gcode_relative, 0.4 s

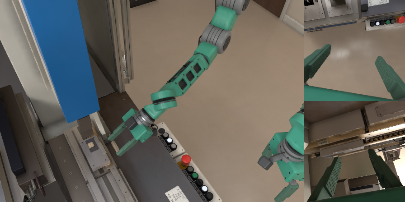R 614 -47 125, 82 -1 -57, 1 100 0, 61. L 315 351 278, 7 -2 -100, -39 -92 -1, 104. Base. Camera 781 497 1022, -33 -56 -76, -86 50 0

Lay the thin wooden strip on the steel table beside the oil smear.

T1 G91 G1 X-50.1 Y59.8 Z-44.3 A-0.2 B2.4 C-0.1 S51.6
